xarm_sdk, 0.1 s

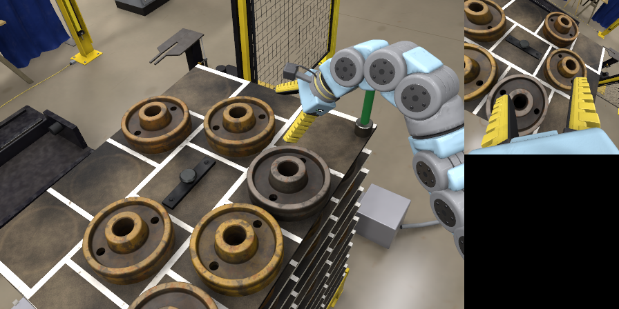R 850 -263 1371, 64 12 -76, 59 -70 39, 92. Camera 499 306 1969, 46 -50 -73, -80 -59 -11
arm.set_servo_cartesian([850.4, -263.3, 1370.5, 152.5, -31.5, 55.1])
arm.set_gripper_position(849)

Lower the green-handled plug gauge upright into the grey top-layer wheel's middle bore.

arm.set_servo_cartesian([830.8, -308.8, 1369.5, 154.3, -36.3, 47.1])
arm.set_gripper_position(850)
